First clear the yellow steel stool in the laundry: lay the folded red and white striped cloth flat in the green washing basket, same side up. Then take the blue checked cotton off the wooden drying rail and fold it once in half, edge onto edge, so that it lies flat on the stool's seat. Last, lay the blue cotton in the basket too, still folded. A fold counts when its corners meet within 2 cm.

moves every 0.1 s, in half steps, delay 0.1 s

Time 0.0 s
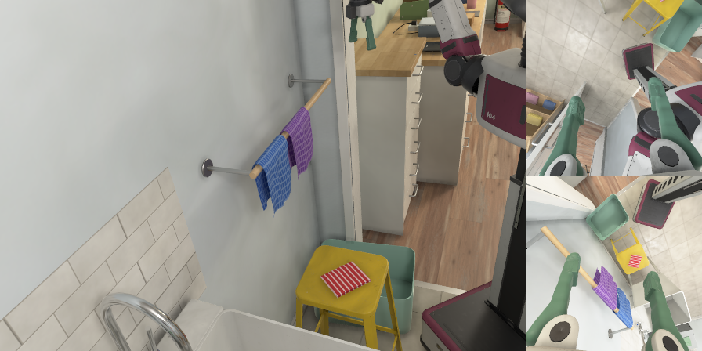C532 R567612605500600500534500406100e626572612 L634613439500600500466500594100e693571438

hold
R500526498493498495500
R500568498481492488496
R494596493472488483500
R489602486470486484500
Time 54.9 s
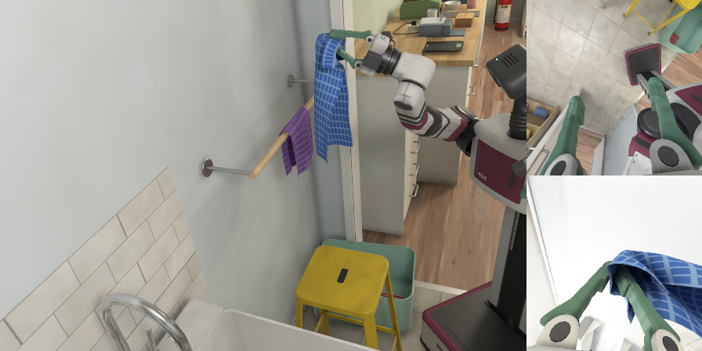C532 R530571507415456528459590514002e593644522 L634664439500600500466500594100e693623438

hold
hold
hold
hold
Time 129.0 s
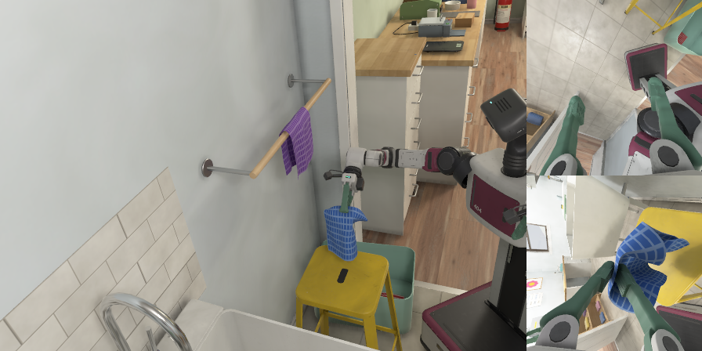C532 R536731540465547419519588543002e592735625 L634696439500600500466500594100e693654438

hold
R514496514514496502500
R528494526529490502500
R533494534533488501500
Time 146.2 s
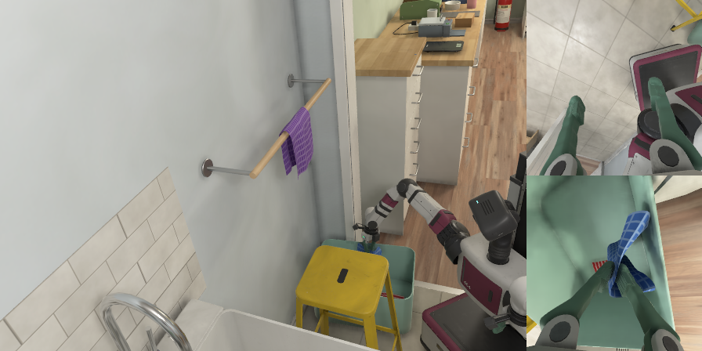C532 R575890652488598487580517557002e617787640 L634786439500600500466500594100e693743438

R500510500e498510498 L502512500e500512500
Re502506502
hold
hold
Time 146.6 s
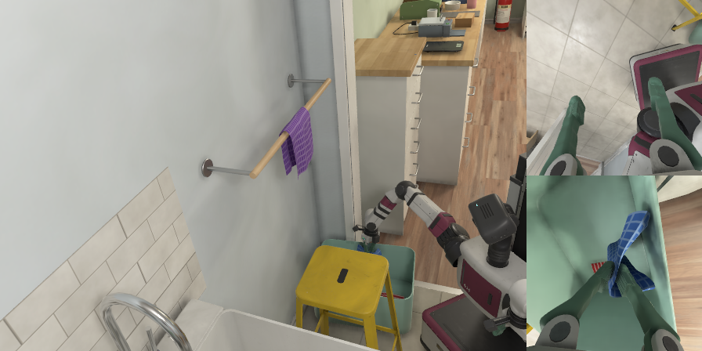C532 R575891652488598487580517557002e615789639 L634788439500600500466500594100e693747438

hold
R500500500
hold
hold
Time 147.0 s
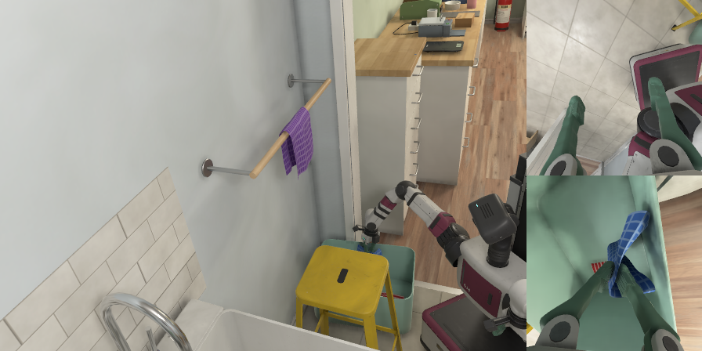C532 R575891652488598487580517557002e615789639 L634788439500600500466500594100e693747438

hold
hold
hold
hold
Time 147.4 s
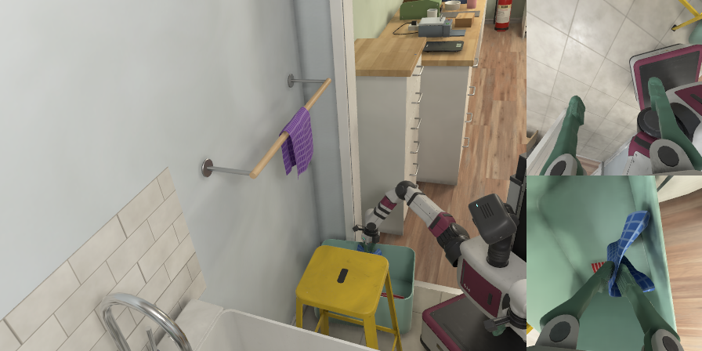C532 R575891652488598487580517557002e615789639 L634788439500600500466500594100e693747438

R500502498
R493516493
R482530488
R471536482
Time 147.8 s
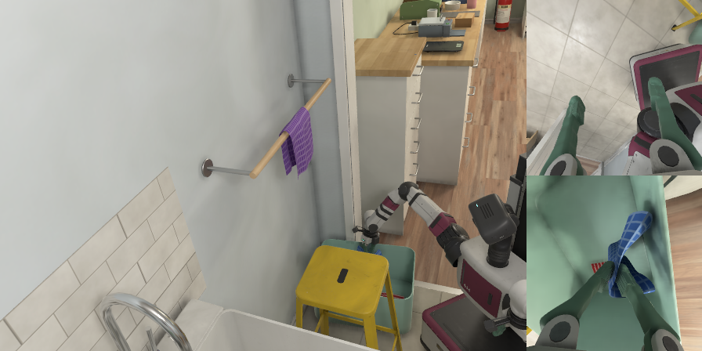C532 R574894651489598487580517557002e619792641 L634788439500600500466500594100e693747438

R467534478
R465530479501500504500
R464528477
R464528477501500504500
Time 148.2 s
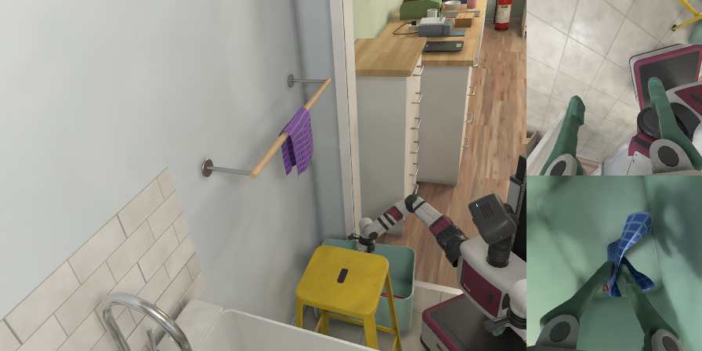C532 R566902645487598487580518557002e627817644 L634788439500600500466500594100e693747438

R464528477501500504500
R466530474501500506500
R466530476501500506500
R464530477501500506500
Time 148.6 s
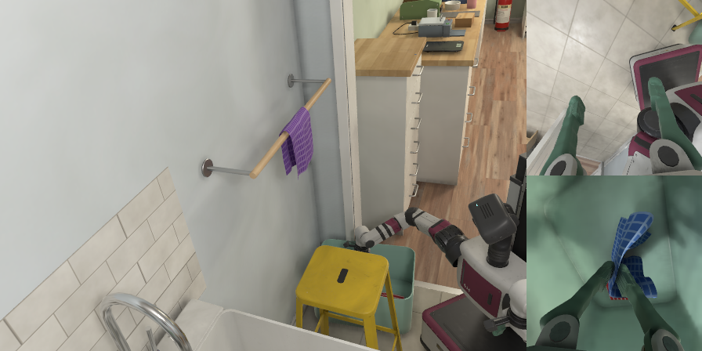C532 R559907640484598487579521557002e626829641 L634788439500600500466500594100e693747438

R464530477501500506500
R466530476501500506500
R466530476499500508500
R467532478499500508500
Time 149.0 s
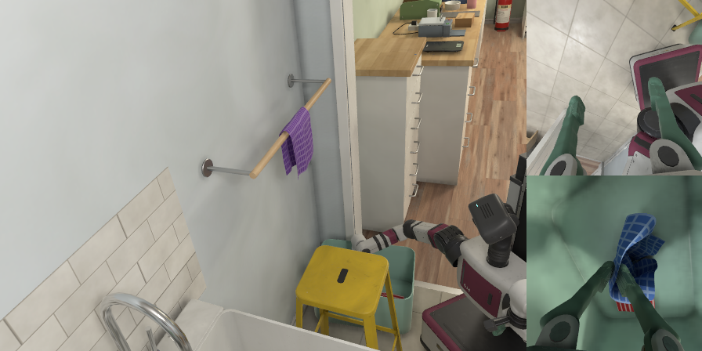C532 R551914635480597487578524557002e622841635 L634788439500600500466500594100e693747438

R469534478501500508500
R469534478501500508500
R469532478501500508500
R469534478501500508500
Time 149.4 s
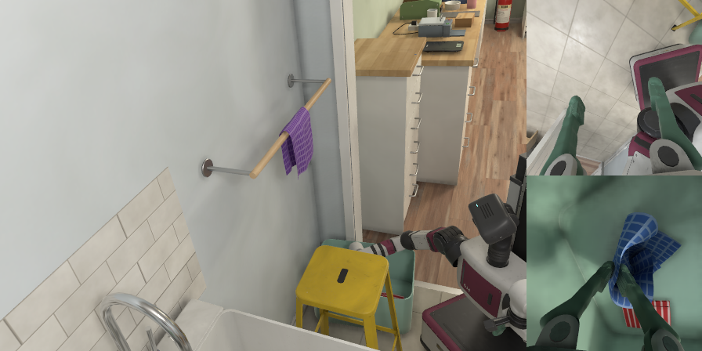C532 R544922630475596486577529557002e618851627 L634788439500600500466500594100e693747438

R471536480501500508500
R473540484499500508500
R476540485499500508500
R477538483501500508500
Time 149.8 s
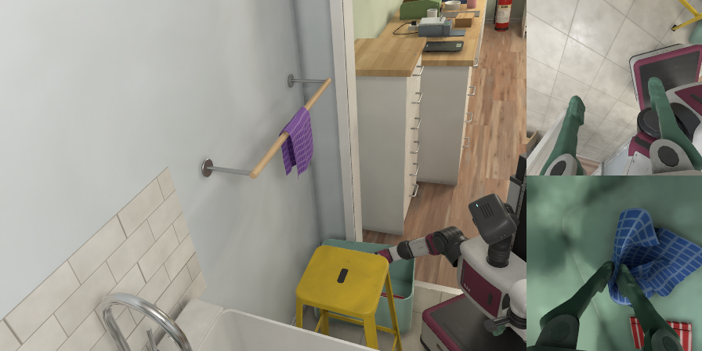C532 R538930626469594485575534557002e612857618 L634788439500600500466500594100e693747438

R477534483501500510500
R473528484501500510500
R471522482501500510500
R471518480501500510500
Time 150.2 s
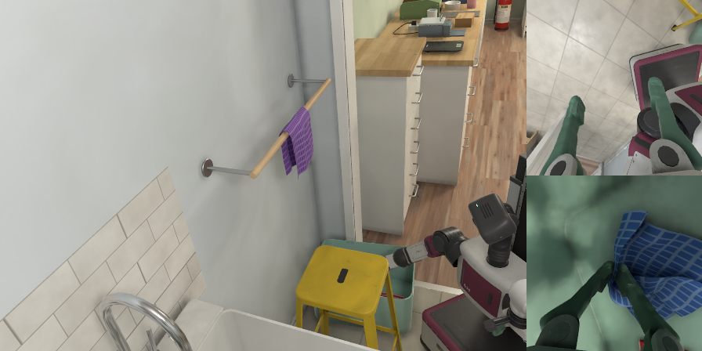C532 R531937621462591486572539558002e604860609 L634788439500600500466500594100e693747438

R473518480499500510500
R480508487
R493502495
R500502500500500502500
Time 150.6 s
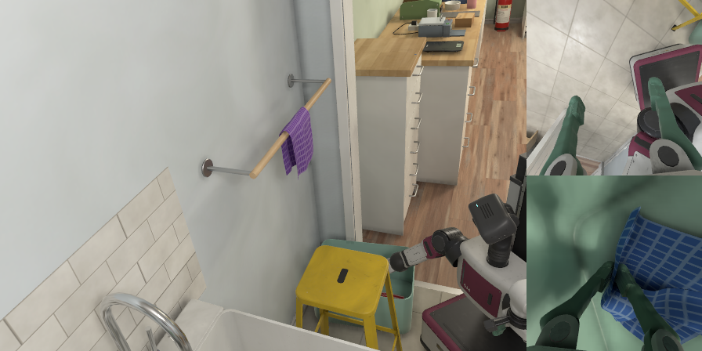C532 R527940618458589485570542558002e600860604 L634788439500600500466500594100e693747438

hold
R500500500
hold
hold
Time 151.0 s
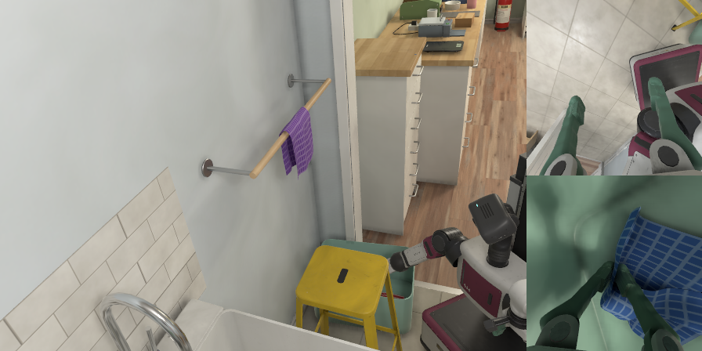C532 R527940618457589486569543558002e601860604 L634788439500600500466500594100e693747438

R509480507499500496500
R522452515501502490500
R531438520500502486500
R534436524498500486500
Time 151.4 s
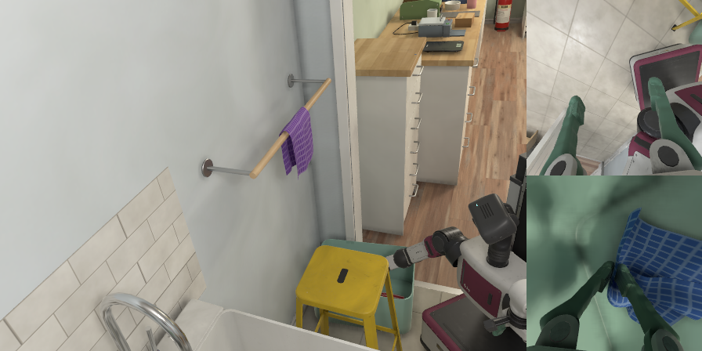C532 R530933620461591487572539557002e606860610 L634788439500600500466500594100e693747438

R538438525498500486500
R542438528500500486500
R545440530500500486500
R547440532500500486500
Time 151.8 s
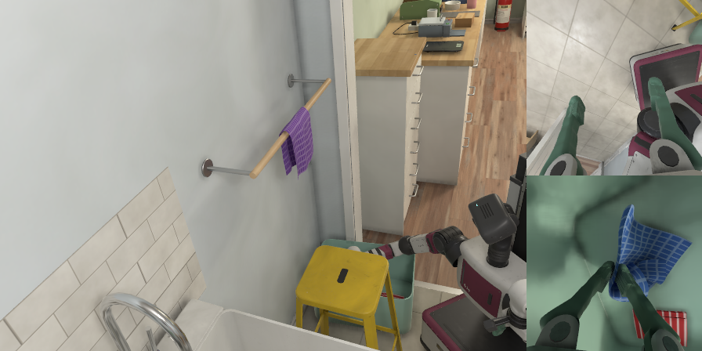C532 R539919627470595487576531557002e614854623 L634788439500600500466500594100e693747438

R547444534500500486500
R549446534500500486500
R551450535502500486500
R551454535502500488500
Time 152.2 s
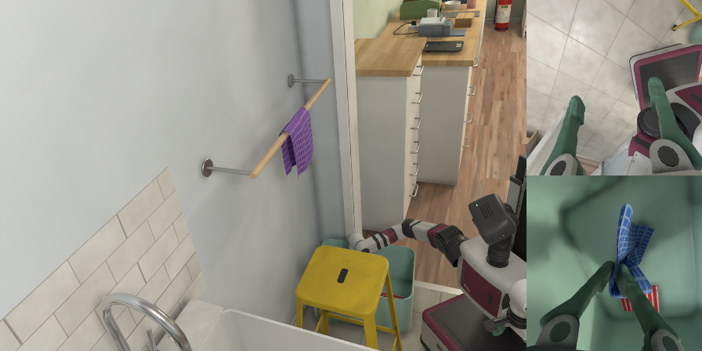C532 R550907634480597489579523557002e621840635 L634788439500600500466500594100e693747438

R553460535500500488500
R554462537500500488500
R551466535500500488500
R549470534501500490500
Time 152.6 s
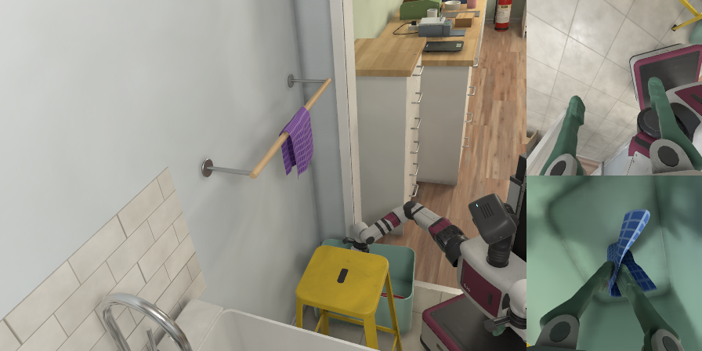C532 R563898643489599490581514557002e625816644 L634788439500600500466500594100e693747438

R545476532501500492500
R540480529503500492500
R538484527505500493500
R536486523503498494500
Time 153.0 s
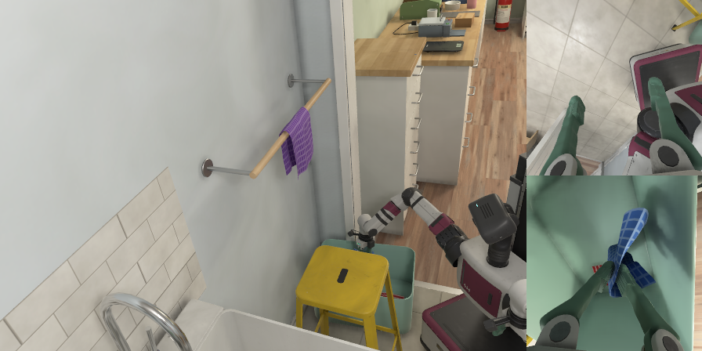C532 R571894649494599492581509557002e623802644 L634788439500600500466500594100e693747438

R522490515501500496500
R507496505502500498500
hold
R500500500
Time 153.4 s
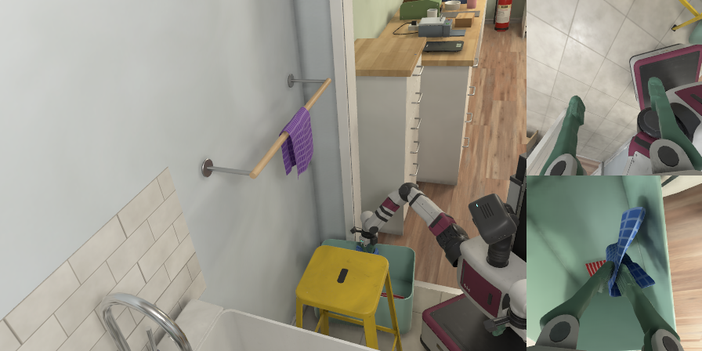C532 R575892652497600493581507558002e619794642 L634788439500600500466500594100e693747438

hold
hold
hold
hold
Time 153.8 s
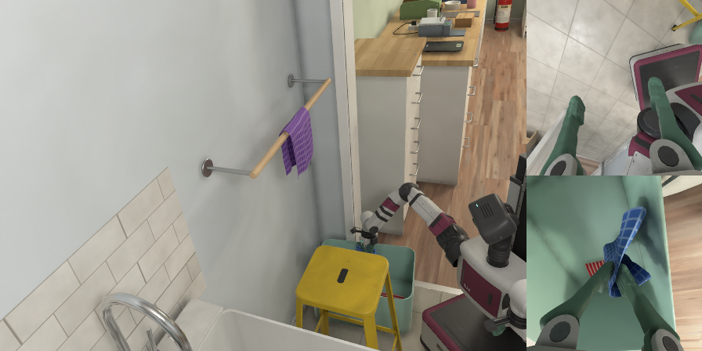C532 R575892652497600493581506558002e620794642 L634788439500600500466500594100e693747438

hold
hold
hold
hold
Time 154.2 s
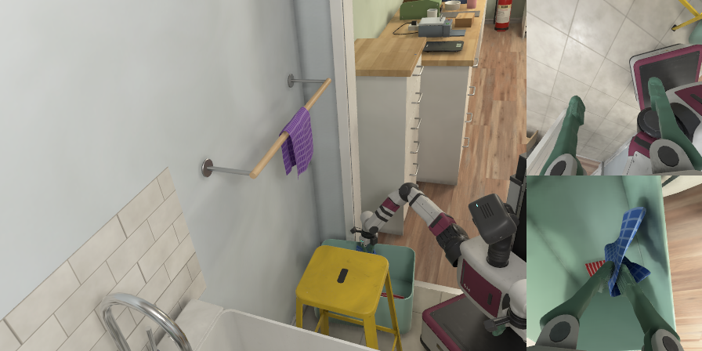C532 R575892652497600493581506558002e620794642 L634788439500600500466500594100e693747438

hold
hold
hold
hold
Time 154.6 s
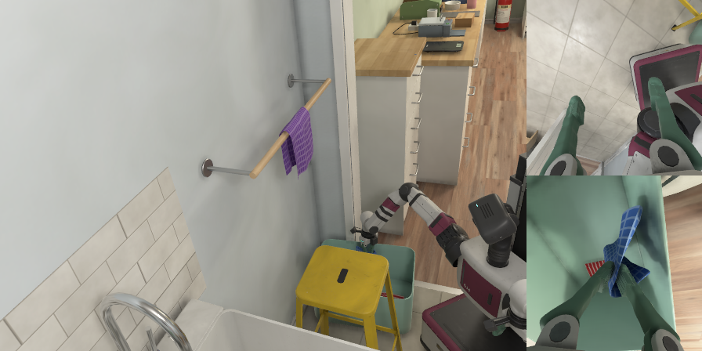C532 R575892652497600493581506558002e620794642 L634788439500600500466500594100e693747438

hold
hold
hold
hold
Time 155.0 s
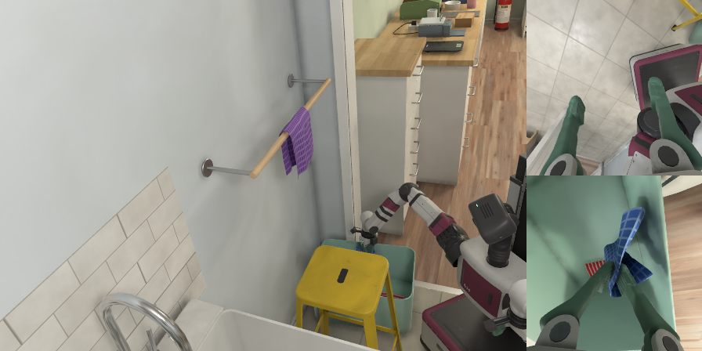C532 R575892652497600493581506558002e620794642 L634788439500600500466500594100e693747438

hold
hold
hold
hold
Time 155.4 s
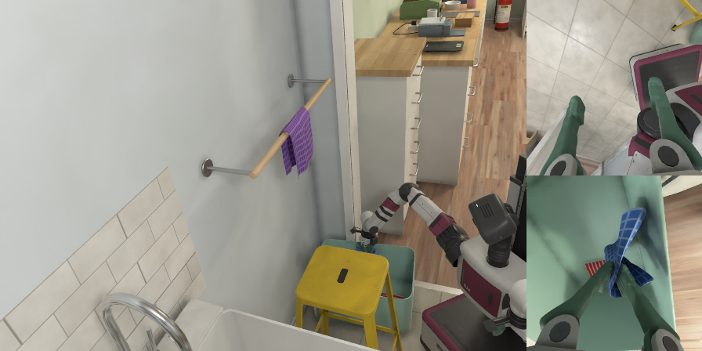C532 R575892652497600493581506558002e620794642 L634788439500600500466500594100e693747438

hold
hold
hold
hold
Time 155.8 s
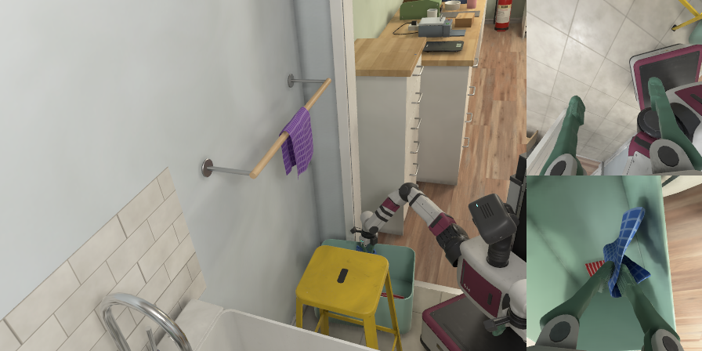C532 R575892652497600493581506558002e620794642 L634788439500600500466500594100e693747438

hold
hold
hold
hold
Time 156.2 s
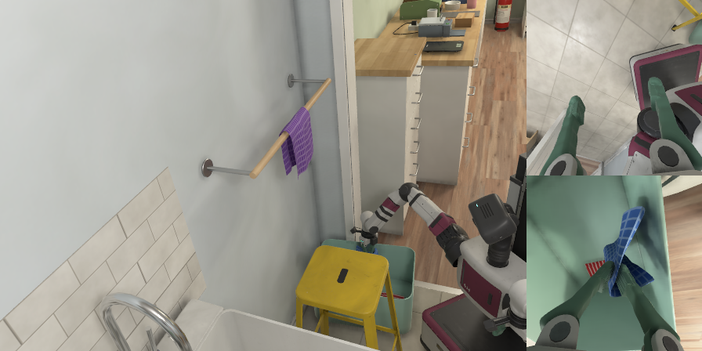C532 R575892652497600493581506558002e620794642 L634788439500600500466500594100e693747438

hold
hold
hold
hold
